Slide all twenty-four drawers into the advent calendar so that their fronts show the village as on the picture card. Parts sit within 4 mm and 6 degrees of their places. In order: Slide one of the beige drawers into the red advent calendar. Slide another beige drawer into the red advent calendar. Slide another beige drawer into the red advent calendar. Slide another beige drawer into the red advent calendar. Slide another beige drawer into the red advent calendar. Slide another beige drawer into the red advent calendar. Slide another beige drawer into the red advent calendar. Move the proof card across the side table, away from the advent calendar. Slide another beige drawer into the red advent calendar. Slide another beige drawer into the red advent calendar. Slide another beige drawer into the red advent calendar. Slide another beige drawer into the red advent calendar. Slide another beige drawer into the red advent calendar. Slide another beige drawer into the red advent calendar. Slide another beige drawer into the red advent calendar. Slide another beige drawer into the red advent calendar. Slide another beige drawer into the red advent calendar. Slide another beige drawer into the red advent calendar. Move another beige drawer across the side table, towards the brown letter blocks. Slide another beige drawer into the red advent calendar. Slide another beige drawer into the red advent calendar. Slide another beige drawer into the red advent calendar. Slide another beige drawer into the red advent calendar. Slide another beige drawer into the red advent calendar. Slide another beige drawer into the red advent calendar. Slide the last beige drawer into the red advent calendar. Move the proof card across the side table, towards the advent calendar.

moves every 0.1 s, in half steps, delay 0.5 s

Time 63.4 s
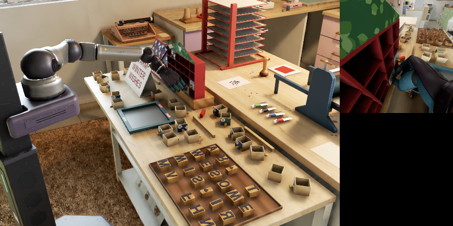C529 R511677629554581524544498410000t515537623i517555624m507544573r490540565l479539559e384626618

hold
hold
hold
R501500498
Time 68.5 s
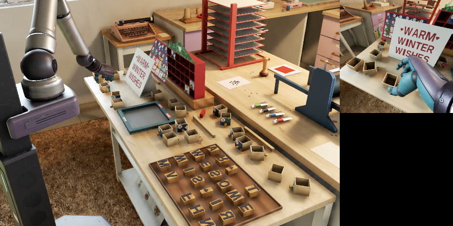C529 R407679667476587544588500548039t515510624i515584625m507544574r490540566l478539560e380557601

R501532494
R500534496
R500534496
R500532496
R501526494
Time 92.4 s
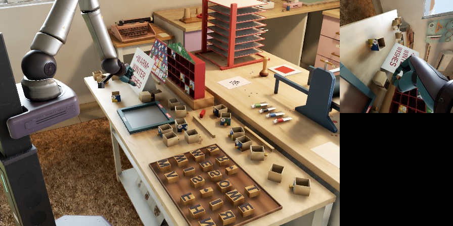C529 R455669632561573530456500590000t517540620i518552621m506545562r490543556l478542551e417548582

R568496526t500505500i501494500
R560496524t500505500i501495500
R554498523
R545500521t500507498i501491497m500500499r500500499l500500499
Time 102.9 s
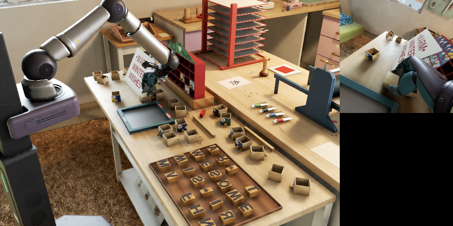C529 R463682636468595498459488590033t515513624i515580626m506544574r490540566l478539559e442576586

R501516498
hold
hold
hold
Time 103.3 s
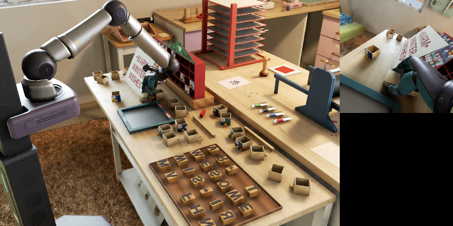C529 R463687637467594497459488590033t515513624i515580626m506544574r490540566l478539559e443580587

hold
Rt500506500i500495500
hold
Rt500506500i500495500
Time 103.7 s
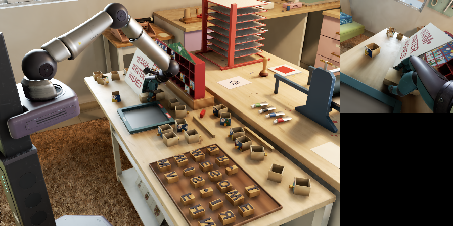C529 R463689637467594497459488590033t515513624i515580626m506544574r490540566l478539559e444582588

Rt500504500i500494500
Rt500501500i500497500
R500500500t501506499i501492499m500500498r500500499l501500499
Rt501512498i501488498m500500497r500500497l501500497
Rt501515497i501486497m500500497
Rt501516497i501485497m500500497r500500497
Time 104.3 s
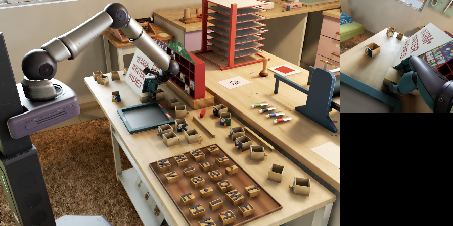C529 R463689637467594497459488590026t515518625i515575626m506544574r490540566l478539559e444582588

Ri502485497m500500497r500500497l501500498
Rm500500497l501501498
Rm500500497r500500497l500501498
Rm500500497r500500497l500500498
hold
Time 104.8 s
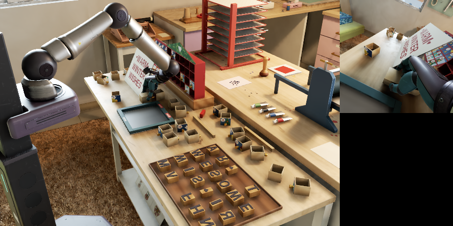C529 R463689637467594497459488590024t515519624i515573625m507544571r490540562l479539557e444582588

R499500497m500500497r500501498l500500498
R499490497
R499476497501498498500
R496462495503498495500m500501498r499501499l500501499
R491452495505500489500
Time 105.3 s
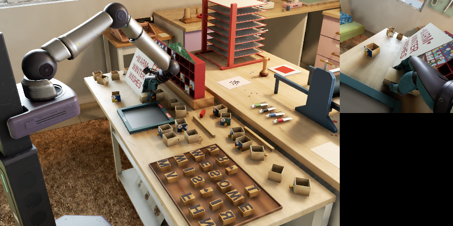C529 R463689637467594497459488590024t515519624i515573626m507544567r490540559l479540554e444582588

R486454493509500482500
R479462489511500474500r500501499l500501499e463414476
R470474485514498469500
R463484481515498463500
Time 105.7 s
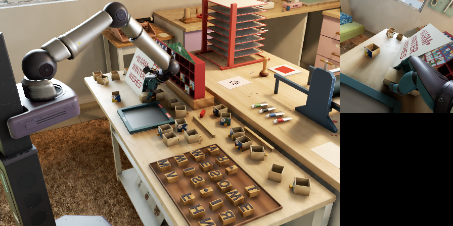C529 R463687637467594497458488590024t515519624i515573626m507544564r491541558l479540552e442579587

R457492478516498459500
R455496477517500457500
R454498476518500455500
R455500477518500455500
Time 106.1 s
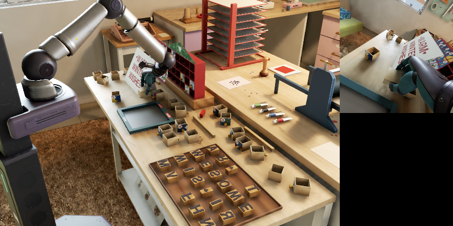C529 R461680636478598502457488590025t515520624i515573626m507545563r490542557l478542551e437567584

R454502476518498455500
R451504477520498456500
R451506477520498456500
R451510477520498456500
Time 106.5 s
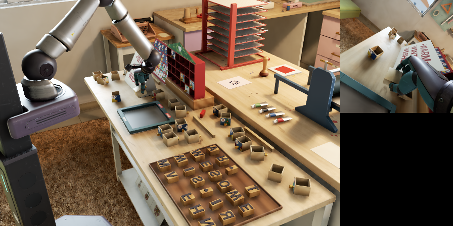C529 R455678634502599512454490588024t515520624i515573626m507545563r490542556l478542551e432555579

R455512479520498456500
R455512477521500455500
R457512478521500455500
R455510477521500455500
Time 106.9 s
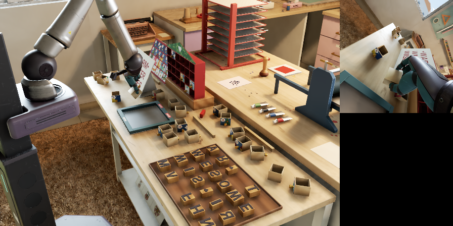C529 R448678631526594523452492587024t515520624i515573626m507545563r490542556l478542551e429550575

R457510478521500455500
R460510477522500457500
R464512477520500461500
R466512478519500463500
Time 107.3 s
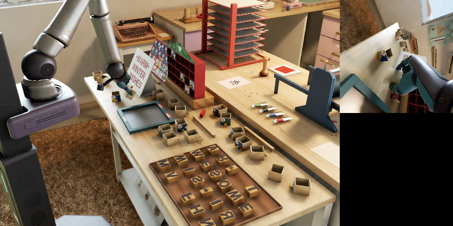C529 R441679628548581533449495586024t515520624i515573626m507545563r490542556l478542551e423553584

R469514482517500466500
R471516483516500468500
R474516485515500471500
R476518486514498476500
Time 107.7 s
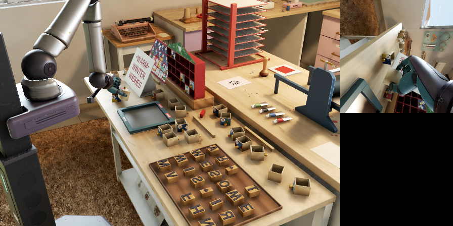C529 R434679625566562542448497585024t515520624i515573626m507545563r490542556l478542551e419563596

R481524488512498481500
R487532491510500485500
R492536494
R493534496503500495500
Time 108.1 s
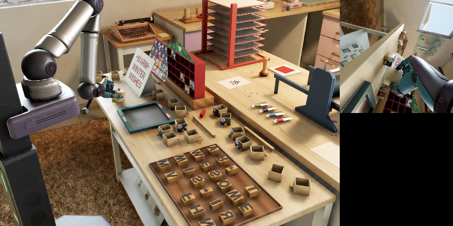C529 R429681623577544547448499585024t515520624i516573626m507545563r490542556l478542551e417578605

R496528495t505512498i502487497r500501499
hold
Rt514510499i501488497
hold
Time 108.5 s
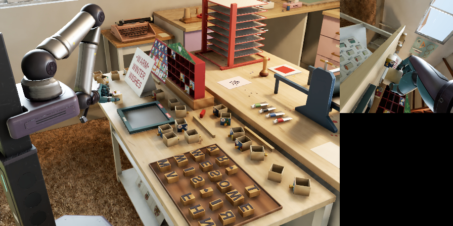C529 R426684621581532550447500585023t514520624i515573625m507545563r490542556l478542551e416591610

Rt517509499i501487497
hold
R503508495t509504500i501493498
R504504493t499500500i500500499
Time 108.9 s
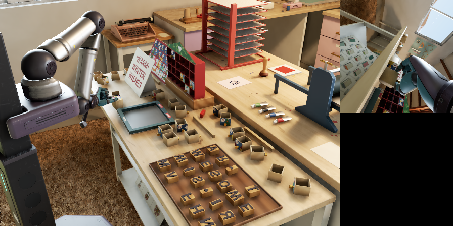C529 R425687622581529550447500585013t503528622i516567625m507545563r490543556l478542551e415594611

R504496493t500498500i500502500
R505486496t500496500i500503500
R503476499500500504500t504489501i500509500m500499502r500499502l500499501
R503472499496502507500t508482502i500515501m500499506r500498504l500498504
R503472499493502514500t509485502m500498507r500498507l501497504
R503476499488502519500t508491501i500507500m500499507l501499505
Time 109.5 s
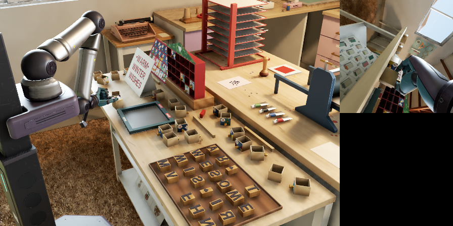C529 R426687621581530550447501585013t502529622i515569625m507545563r490543556l478542551e415594611

R504478500486502524500t505497501m500500505
R506482501484502528500m500501504r500500502l500500503
R507484499481502533500r500500502l500499502
R507486499479502537500t501500500r500500502l500500502
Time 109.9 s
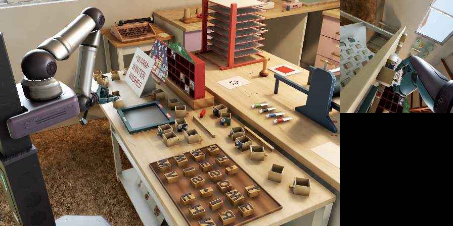C529 R426683621581533549448500585031t507515623i515580625m507544567r490541558l478540553e416586609

R507486499476504539500r500500502
R508486502475504541500
R508486502475504541500
R508488502476502542500
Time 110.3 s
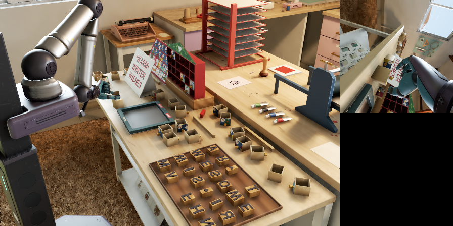C529 R427680622575548545449500586039t514510624i515584625m507543573r490541563l479539557e416571602

R508490502476502542500
R511492501476502542500
R511492501475504541500
R512494499475504541500
